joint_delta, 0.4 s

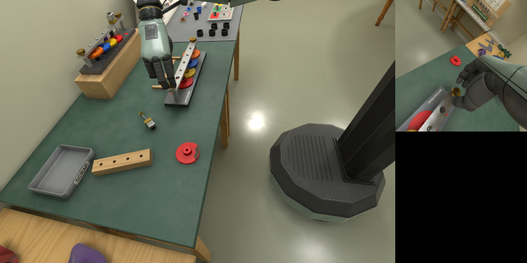R joints -6 46 55 38 -102 -89, 693 183 936, 0 1 -100, -21 98 1, 36, tips 19 29 149, 31 84 150, 8 84 150, -13 49 79. Torso joints 678. Base. Camera 448 664 1310, 24 -58 -78, -97 -20 -15

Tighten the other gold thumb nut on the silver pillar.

R500499485498513490499i500500500m500500500r500500500 B500500500
